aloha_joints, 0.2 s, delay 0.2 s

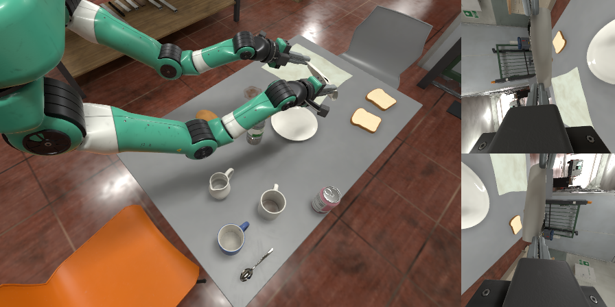R joints -3 44 71 11 -47 -98, 683 -126 1012, 91 19 -36, 36 2 93, 2. L joints -19 47 65 -18 -46 -69, 674 22 1013, 93 -9 -36, -37 -2 -93, 2. Torso joints 228. Base. Camera 192 -523 1516, 19 48 -86, 94 -34 2
[-0.336, 0.825, 1.137, -0.319, -0.801, -1.196, 0.02, -0.057, 0.771, 1.239, 0.195, -0.824, -1.706, 0.02, 0.228, 0.000, 0.000, 0.000]

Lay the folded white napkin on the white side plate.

[-0.336, 0.820, 1.124, -0.325, -0.784, -1.189, 0.00, -0.057, 0.765, 1.228, 0.198, -0.806, -1.710, 0.01, 0.185, 0.000, 0.000, 0.000]
